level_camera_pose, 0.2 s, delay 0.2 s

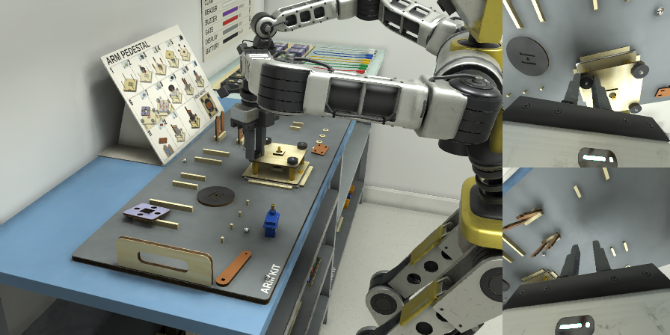R 37 485 1404, 0 100 0, 55 0 83, 25. L 14 509 1113, 0 100 0, 70 0 71, 22. Base. Camera 588, 0 44 90, 100 -1 0
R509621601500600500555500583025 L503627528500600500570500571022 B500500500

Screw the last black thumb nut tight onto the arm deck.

L503627528500600500587500549037
